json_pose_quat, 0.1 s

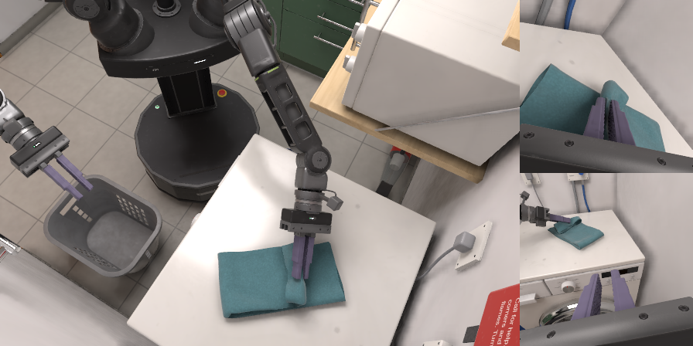R 591 -276 1013, 72 51 -47, 63 -76 16, 18. L 874 154 908, 83 -34 -44, -15 -89 42, 9. Camera 1028 4 1810, -42 13 -90, 27 96 1
{"right": {"position": [0.591, -0.276, 1.013], "rotation": [0.111, -0.791, -0.329, -0.505], "gripper": 0.018}, "left": {"position": [0.874, 0.154, 0.908], "rotation": [0.227, 0.846, 0.041, 0.481], "gripper": 0.009}}

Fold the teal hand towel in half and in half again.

{"right": {"position": [0.591, -0.277, 1.013]}, "left": {"position": [0.875, 0.159, 0.897], "rotation": [0.227, 0.846, 0.042, 0.481], "gripper": 0.005}}
